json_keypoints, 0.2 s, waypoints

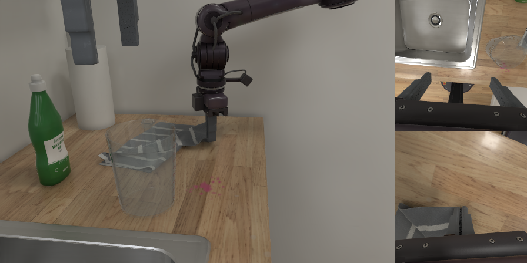R 465 -462 22, 2 -3 -100, -41 91 -4, 1. L 512 -7 315, 0 0 -100, 0 -100 0, 110. Camera 362 350 360, 16 -92 -37, -99 -16 -3
{"right": {"points": [462.0, -458.5, 141.8, 469.3, -471.6, 22.3, 460.5, -452.2, 21.5]}, "left": {"points": [512.7, -7.0, 434.9, 512.5, -71.8, 314.8, 512.5, 58.2, 315.1]}}

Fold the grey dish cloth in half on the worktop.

{"right": {"points": [468.6, -464.5, 167.3, 484.5, -482.3, 49.3, 474.3, -465.3, 47.0]}, "left": {"points": [512.9, -6.9, 435.1, 512.6, -71.7, 315.0, 512.7, 58.3, 315.2]}}
